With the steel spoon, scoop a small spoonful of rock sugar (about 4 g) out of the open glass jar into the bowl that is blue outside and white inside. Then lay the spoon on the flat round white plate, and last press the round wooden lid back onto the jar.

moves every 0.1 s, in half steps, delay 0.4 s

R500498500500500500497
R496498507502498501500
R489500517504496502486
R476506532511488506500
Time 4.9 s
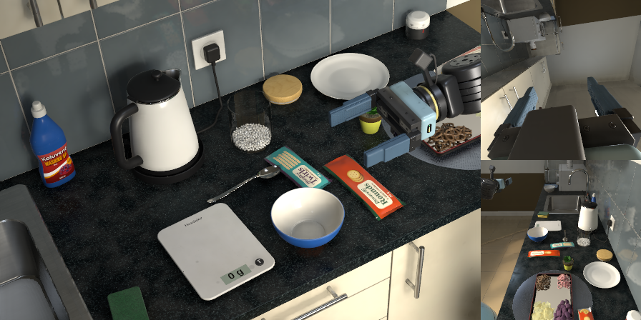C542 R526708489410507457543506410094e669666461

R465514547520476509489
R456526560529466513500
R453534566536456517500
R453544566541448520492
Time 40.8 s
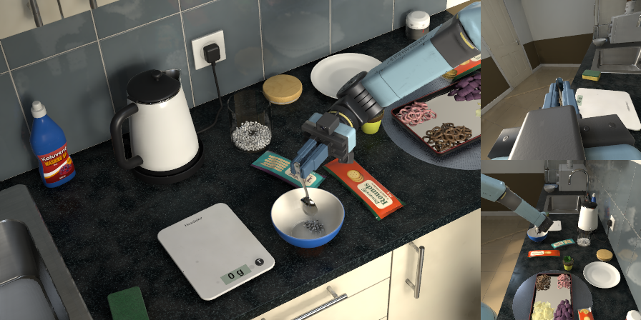C542 R507759527439516422421498562011e616678524

R493516537555500466500
R496532554555500466500
R500540568554500468500
R503542570547500471500
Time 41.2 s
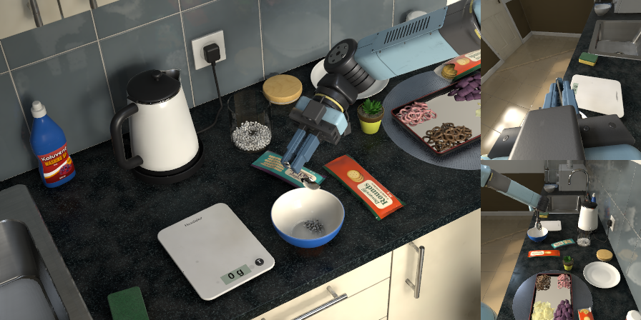C542 R503755526446553435421494561011e617672509

R504540564541500475500
R505530550531500480500
R504520534521500486500
R504508518
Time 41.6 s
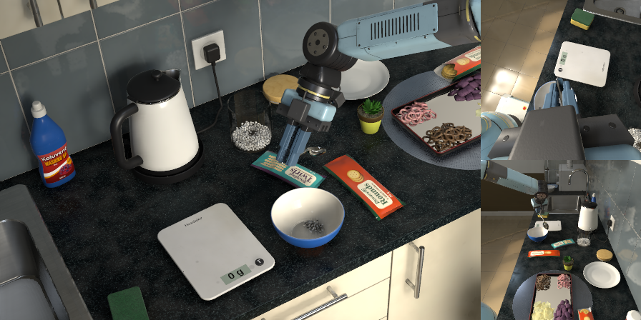C542 R502762538463585462419490557011e612672507

hold
hold
hold
R507498513
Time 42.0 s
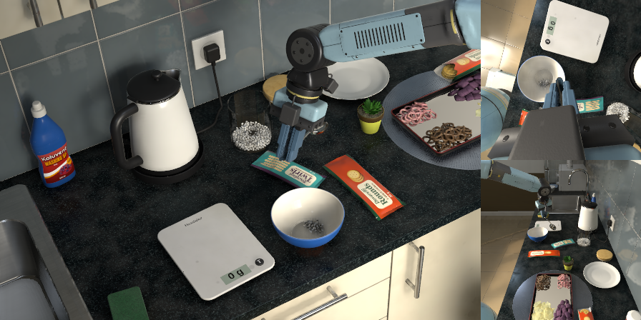C542 R503768547474594479417489555011e608674507

R512500529503500499500
R519502553
R524502572503502499500
R533506595504502497500
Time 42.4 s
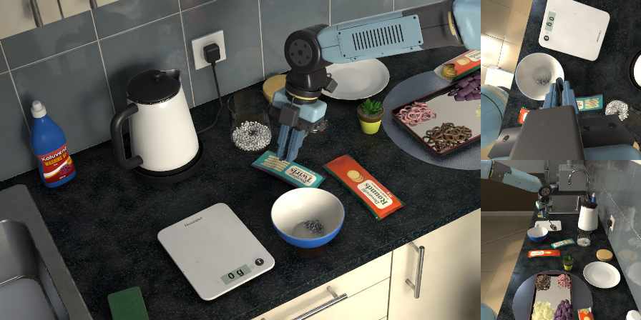C542 R503768547474594480417489555011e608674507

R536508606e498518549
R537514611505500496500
R539514612505500496500
R536520610506502497500
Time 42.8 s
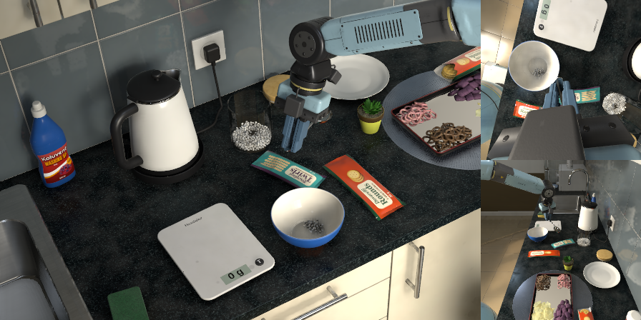C542 R507769560475595481418489556011e608676512

R537522611505502498500
R537524609506502497500
R538528610
R537530609506500497500
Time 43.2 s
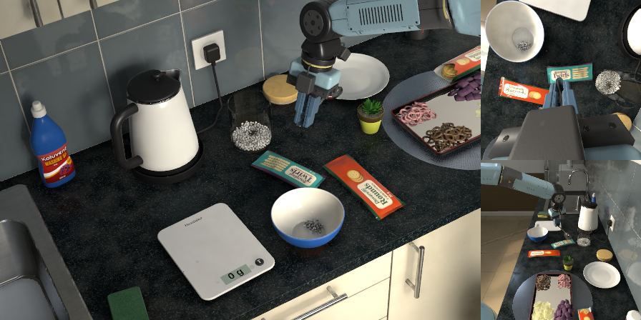C542 R515772584477596484418490556011e606681524

R537534609506500497500
R536538606506502497500
R535544603
R533548598504502497500
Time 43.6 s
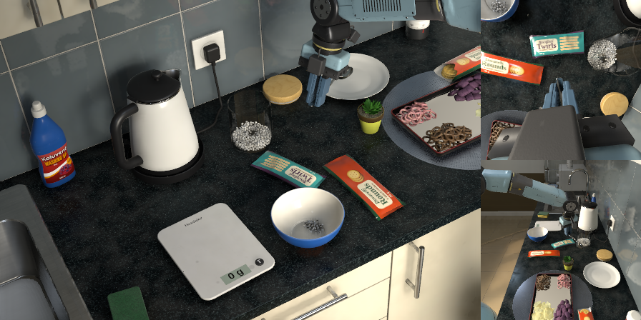C542 R523779607479597487418489556011e604688536

R532554592504500497500
R528552579505500498500
R524550565
R515544547
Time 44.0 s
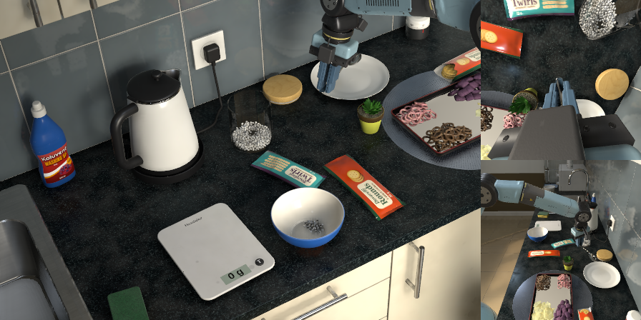C542 R530788629481598491418489556011e602699550

R512540536
R506528522
R505522512
R502514505
